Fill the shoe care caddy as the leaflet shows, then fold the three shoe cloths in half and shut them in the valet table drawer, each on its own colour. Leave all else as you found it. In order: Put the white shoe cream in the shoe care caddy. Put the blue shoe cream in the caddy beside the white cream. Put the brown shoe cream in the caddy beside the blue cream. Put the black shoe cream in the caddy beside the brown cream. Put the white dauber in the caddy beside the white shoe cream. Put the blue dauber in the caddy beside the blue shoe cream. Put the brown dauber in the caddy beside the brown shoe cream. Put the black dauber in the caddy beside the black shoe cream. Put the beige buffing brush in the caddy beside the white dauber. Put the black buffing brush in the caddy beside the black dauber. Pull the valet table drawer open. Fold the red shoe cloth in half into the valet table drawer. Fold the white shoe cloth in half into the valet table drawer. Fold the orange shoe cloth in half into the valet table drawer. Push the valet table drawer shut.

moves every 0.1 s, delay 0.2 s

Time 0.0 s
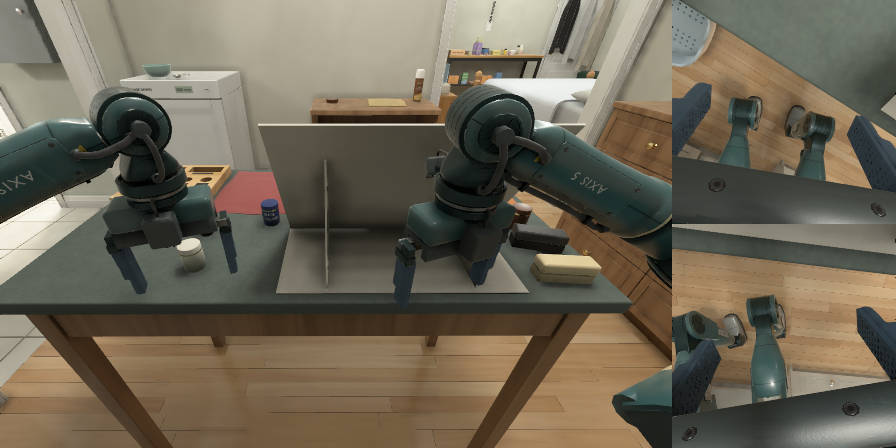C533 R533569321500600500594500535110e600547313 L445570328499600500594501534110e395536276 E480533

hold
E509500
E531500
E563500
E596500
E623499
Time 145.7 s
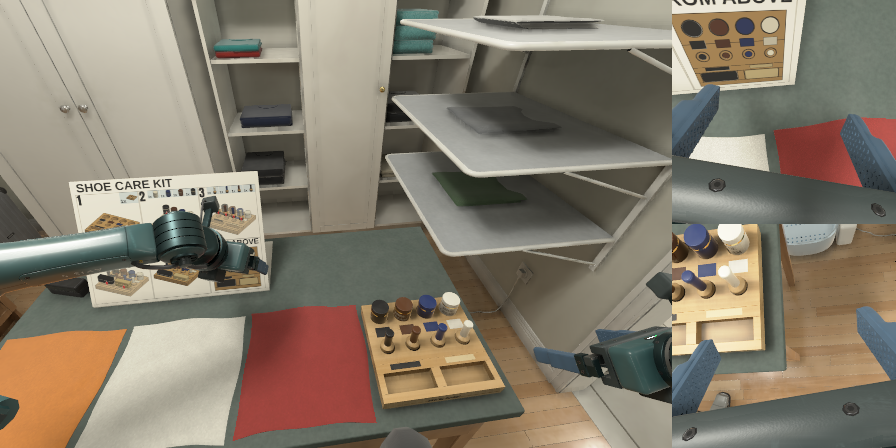C538 R590604313484579559597500526110e633542216 L444609361507583555599502486098e380551290 E512538

L460496514502491500503
L468497511502493499500
L477498507501495500500
L487499504501497500500
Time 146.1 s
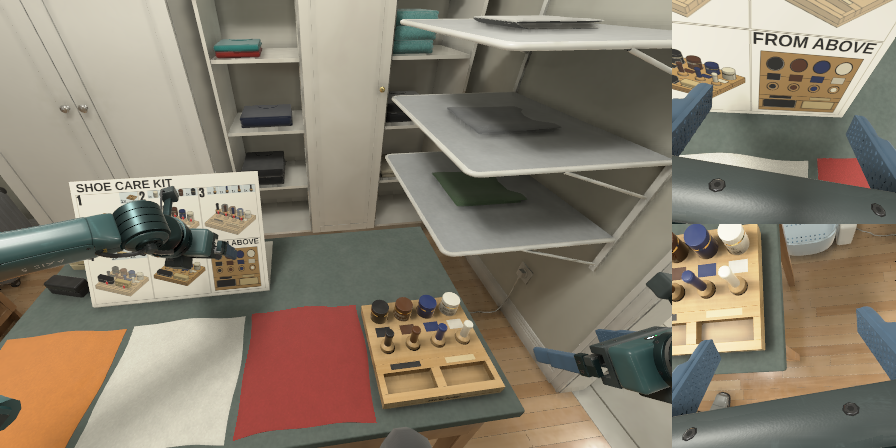C538 R590604313484579559597500526110e633542216 L426607367500582558600501499108e375547283 E512538

hold
hold
hold
hold
hold
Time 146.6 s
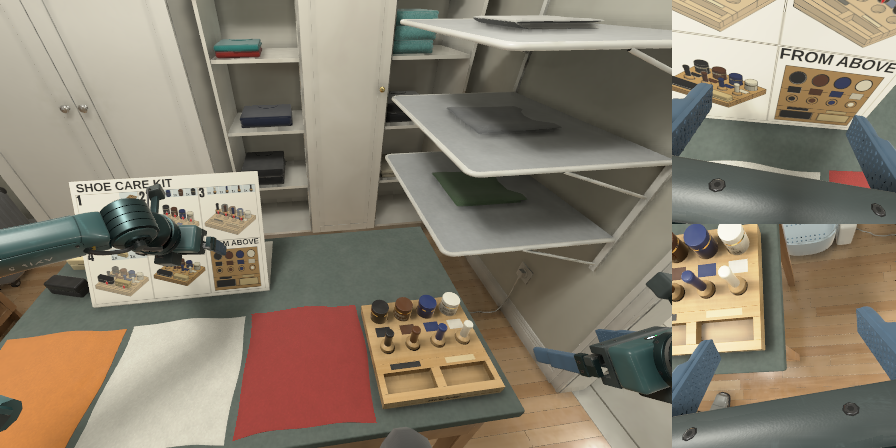C538 R590604313484579559597500526110e633542216 L421607369498581559600500503108e374546281 E512538

B499502500
B498505500
B497509500
B495513500
B494517500
B493520500
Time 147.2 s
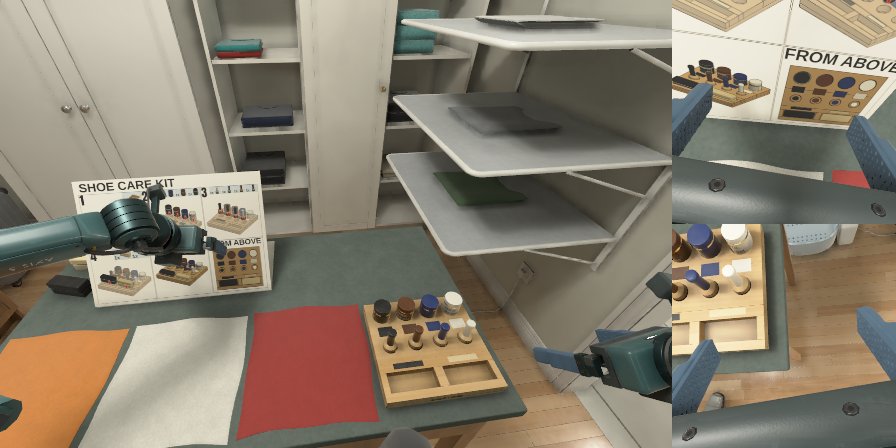C538 R590604313484579559597500526110e632542216 L421607369498581559600500503108e374546281 E512538

B491523500
B490526500
B490529500
B489531500
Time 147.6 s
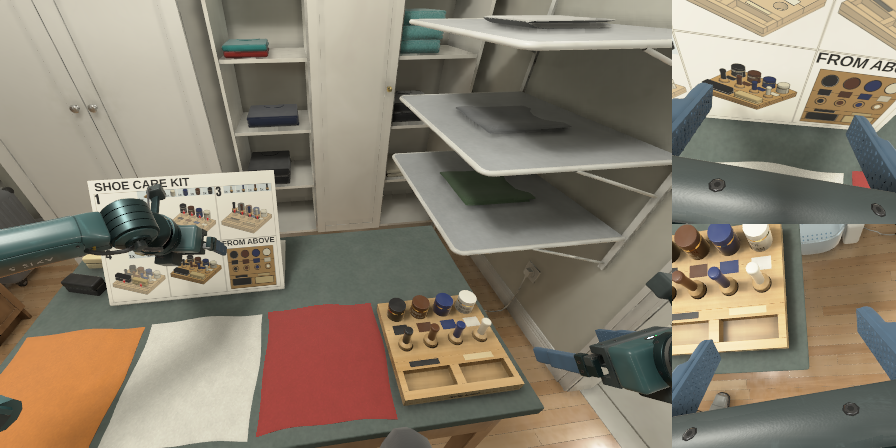C538 R590604313484579559597500526110e632542216 L421607369498581559600500503108e374546280 E512538

B487533500
B487535500
B487536500
B486537500
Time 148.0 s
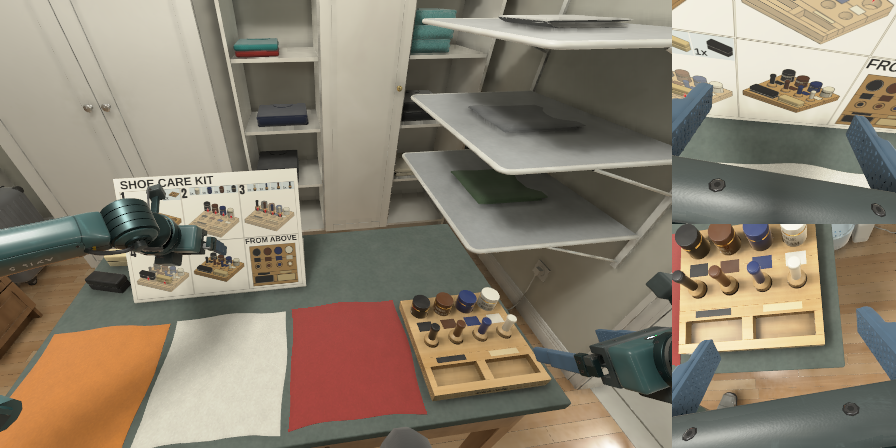C538 R590604313484579559597500526110e632542216 L421607369498581559600500503108e374546280 E512538

B485538500
B486538500
B486538500
B486538500
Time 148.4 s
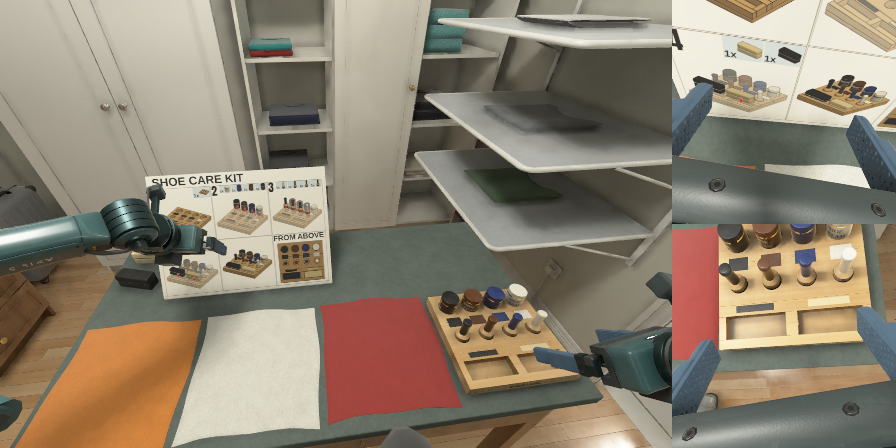C538 R590604313484579559597500526110e632542216 L421607369498581559600500503108e374546280 E512538

B486537500
B487536500
B487534500
B488532500
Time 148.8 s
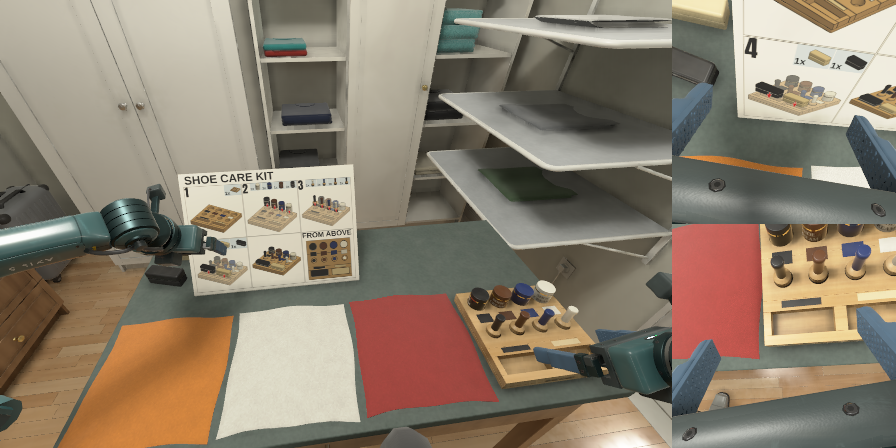C538 R590604313484579559597500526110e633542216 L421607369498581559600500503108e374546281 E512538

B489530500
B490527500
B491524500
B492521500
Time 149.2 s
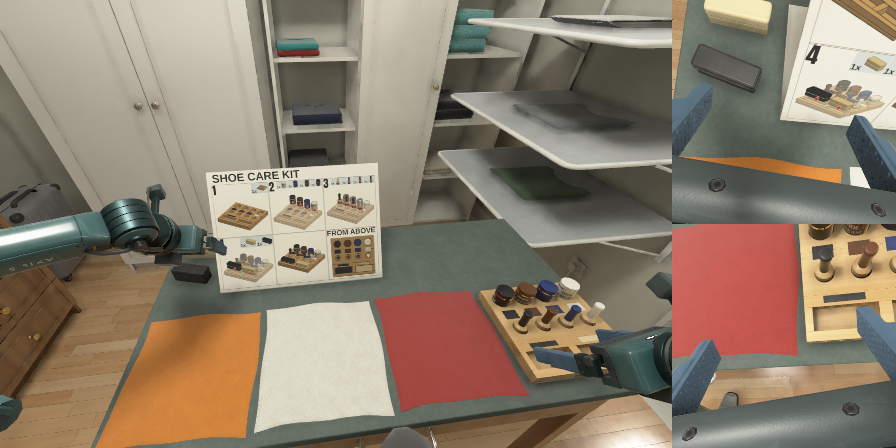C538 R590604313484579559597500526110e633542216 L421607369498581559600500503108e374546281 E512538

B493519500
B494515500
B496511500
B497507500
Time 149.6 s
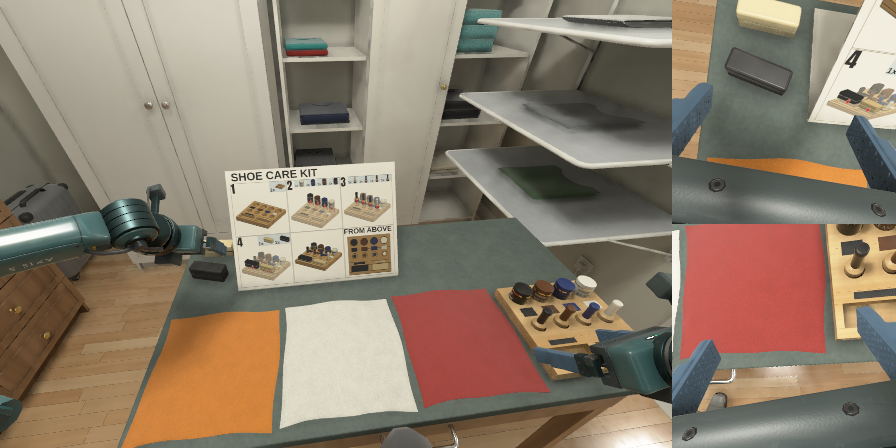C538 R590604313484579559597500526110e633542216 L421607369498581559600500503108e374546281 E512538

B499504500
hold
hold
hold
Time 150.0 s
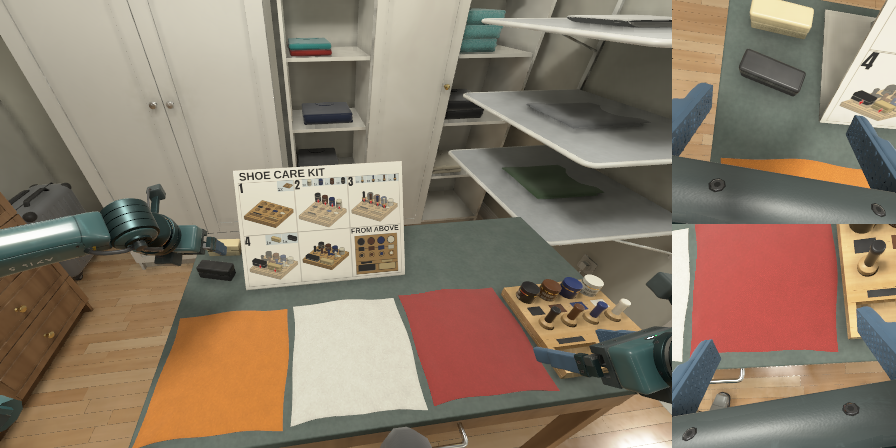C538 R590604313484579559597500526110e633542216 L421607369498581559600500503108e374546281 E512538

hold
hold
L500501501
L498504507
L496507514
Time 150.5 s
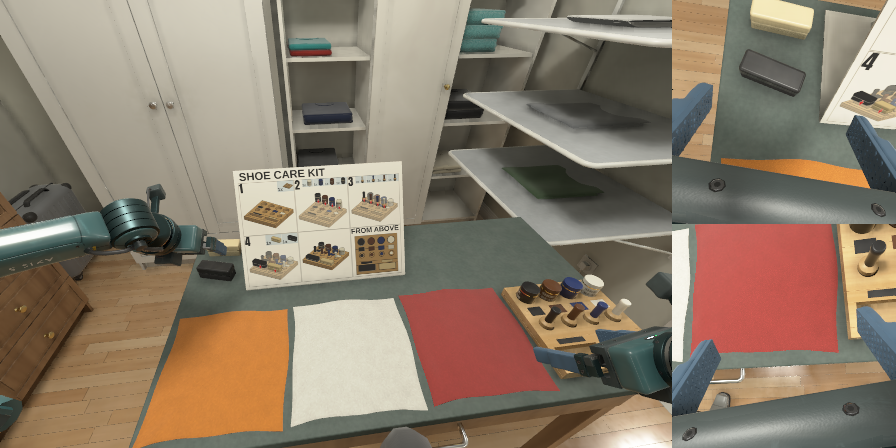C538 R590604313484579559597500526110e633542216 L421607369498581559600500503108e374546281 E512538

L494513524500499500500
L491517532501498500500
L491519538
L491519540501499501500
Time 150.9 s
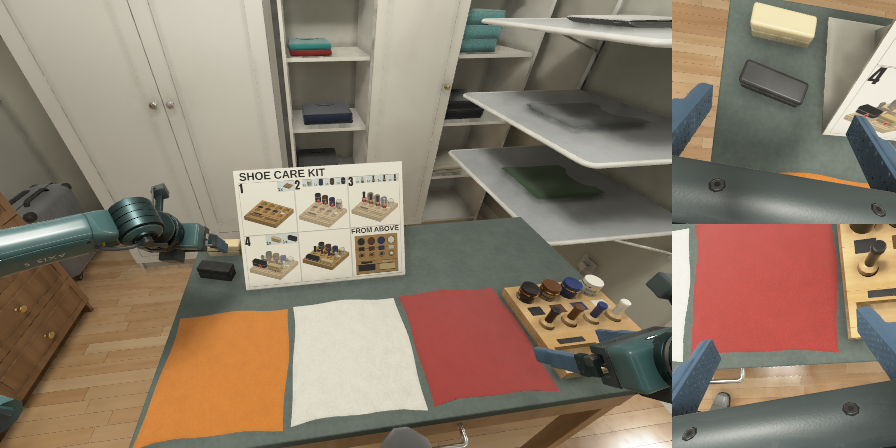C538 R590604313484579559597500526110e633542217 L419610375498581559600500503108e376548284 E512538

L492519537501498501500
L494519531
L496520526
L498521521
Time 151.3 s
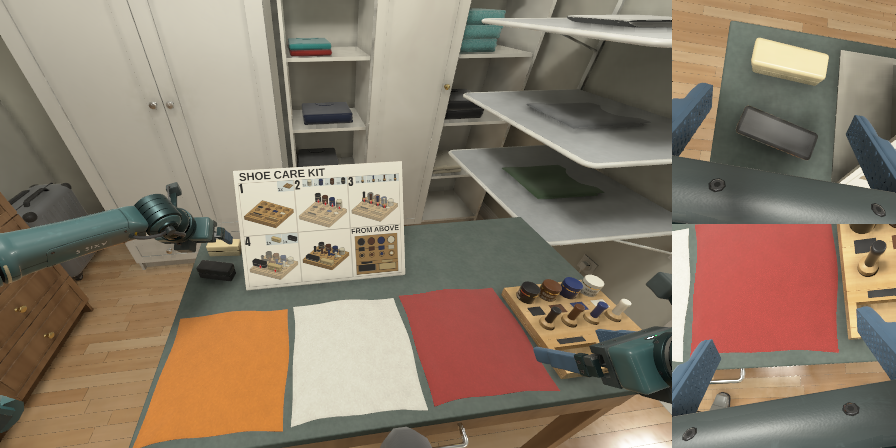C538 R590604313484579559597500526110e633542216 L416619391496580559600501506108e384554294 E512538

L500518515
L501514511
L500507506
hold
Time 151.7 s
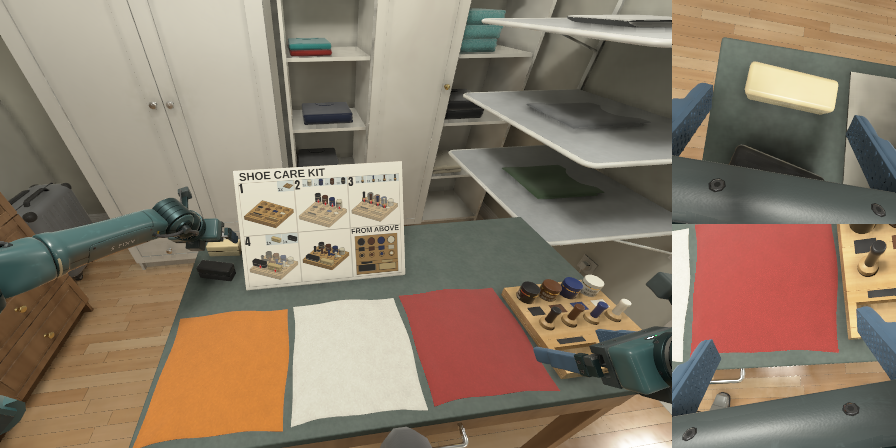C538 R590604313484579559597500526110e633542216 L415628401496580560600501506108e392559301 E512538

hold
L501505504
L502512509500500500496
L502517512
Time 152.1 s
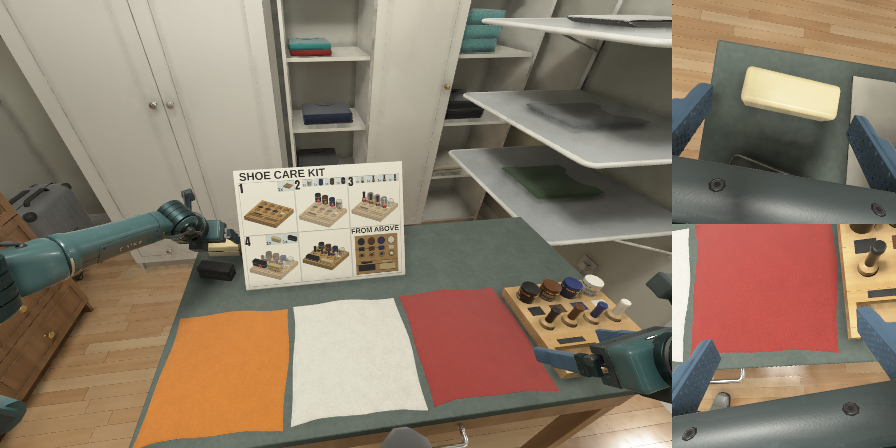C538 R590604313484579559597500526110e633542216 L415629402496580560600501506108e394561302 E512538

L501517513
L501515512500501500506
L501511510
L501506506
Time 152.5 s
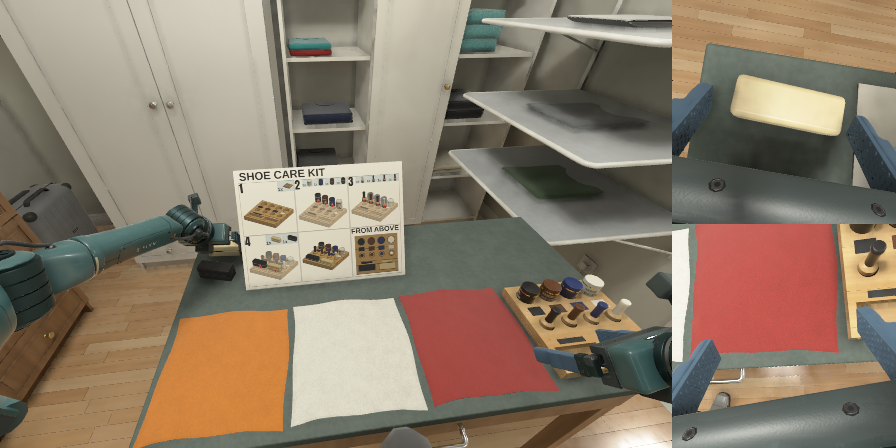C538 R590604313484579559597500526110e633542216 L415636407496580560600501506108e401564306 E512538

hold
hold
hold
hold
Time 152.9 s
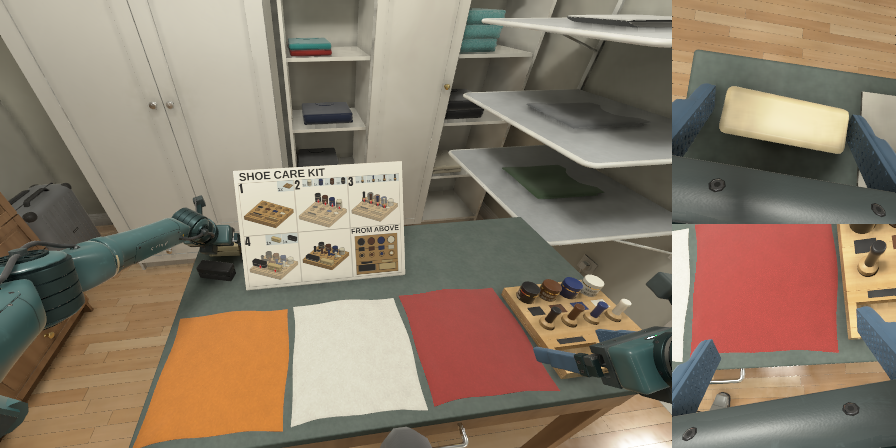C538 R590604313484579559597500526110e633542216 L416639410496580560600501505104e406566308 E512538

hold
L500500500500500500494
hold
L500500500500500500494
L500500500500500500494
L500500500500500500494
